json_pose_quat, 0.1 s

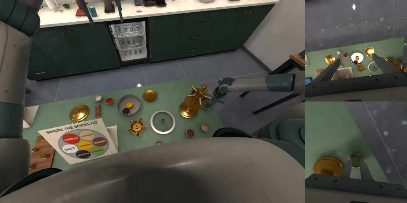R 401 -518 38, 0 0 -100, -63 -77 0, 27. L 733 77 539, 0 0 -100, 0 -100 0, 128. Base. Head -12 60. Camera 121 -16 764, 49 -10 -87, -21 -98 0
{"right": {"position": [0.401, -0.518, 0.038], "rotation": [0.002, -0.942, 0.336, -0.001], "gripper": 0.027}, "left": {"position": [0.733, 0.077, 0.539], "rotation": [0.001, -1.000, -0.001, 0.001], "gripper": 0.128}, "base": [0.000, 0.000, 0.000], "head": [-0.211, 1.045]}

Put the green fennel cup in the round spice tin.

{"right": {"position": [0.402, -0.520, 0.045], "rotation": [0.000, -0.942, 0.336, 0.000], "gripper": 0.033}, "left": {"position": [0.734, 0.077, 0.539]}}
